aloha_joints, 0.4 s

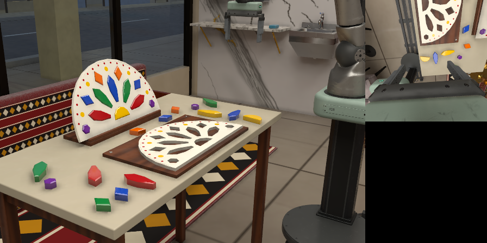R joints 41 11 2 96 0 73 -39, 396 -294 335, 0 0 -100, 0 -100 0, 110. Torso joints 490. Base. Camera 1758 336 527, -80 -51 -32, -54 84 1
[0.719, 0.184, 0.033, 1.681, -0.006, 1.276, -0.685, 1.00, 0.490, 0.000, 0.000, 0.000]

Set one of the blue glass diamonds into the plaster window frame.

[0.717, 0.184, 0.033, 1.680, -0.007, 1.277, -0.683, 1.00, 0.490, 0.123, 0.001, 0.000]
